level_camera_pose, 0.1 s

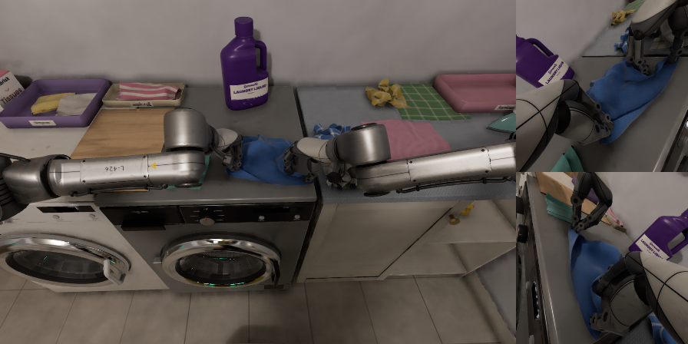R 112 532 459, -10 99 11, -71 -15 68, 37, tips 14 23 134, 25 76 135, 7 76 136, -11 77 132. L -69 506 460, 2 100 2, -44 3 -90, 0, tips 18 -47 135, 27 -53 135, 7 -51 136, -11 -52 132. Base. Head 0 49. Camera 552, 0 75 66, 100 0 0
R528633365490599511429485568037t500500500i500500500m500500500r500500500 L483626365502600502456503410000t500500500i500500500m500500500r500500500 B500500500 E500500

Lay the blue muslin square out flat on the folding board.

R528633365496600503425495566041t499496501 Lt502480491i495512495m499507496r500499500
